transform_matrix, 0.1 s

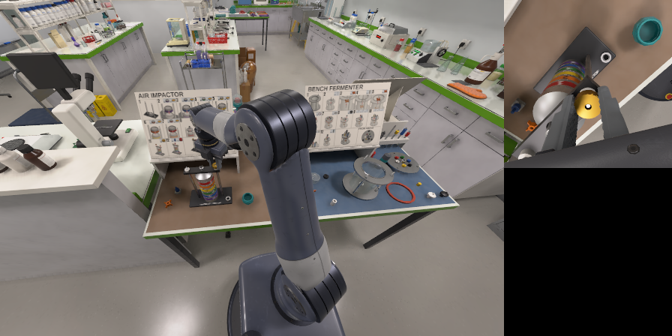R 491 244 240, 0 0 -100, -51 -86 0, 24. Base. Head -6 49. Camera 19 146 751, 65 -7 -75, -11 -99 0
matrix: 0.859 -0.512 0.005 0.491 -0.512 -0.859 -0.002 0.244 0.005 -0.001 -1.000 0.240; gripper: 0.024
base: 0.000 0.000 0.000
head: -0.106 0.855

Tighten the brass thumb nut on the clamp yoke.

matrix: 0.835 -0.550 0.004 0.490 -0.550 -0.835 -0.003 0.244 0.005 0.001 -1.000 0.239; gripper: 0.017
